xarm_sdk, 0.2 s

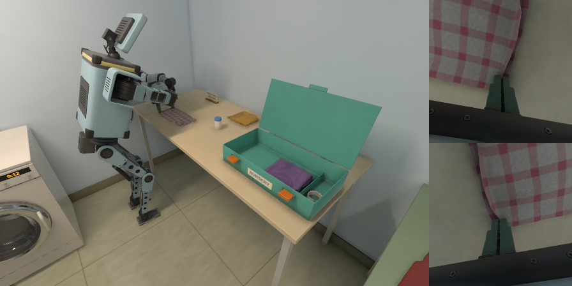R 366 135 825, 5 -8 -100, 6 -99 8, 2. L 494 145 823, -8 -7 -99, -5 100 -7, 2. Base. Camera -242 -1431 1547, 50 67 -55, 79 -61 -2
right.set_servo_cartesian([366.0, 135.4, 824.6, 175.4, -2.6, 3.6])
right.set_gripper_position(12)
left.set_servo_cartesian([493.9, 144.6, 823.3, -176.1, -4.9, -177.4])
left.set_gripper_position(13)
base.move(0.0, 0.0, 0.0)

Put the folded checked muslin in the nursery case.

right.set_servo_cartesian([373.3, 135.6, 824.6, 175.9, -1.6, 0.6])
right.set_gripper_position(7)
left.set_servo_cartesian([493.9, 144.3, 823.4, -176.1, -4.9, -177.5])
left.set_gripper_position(0)
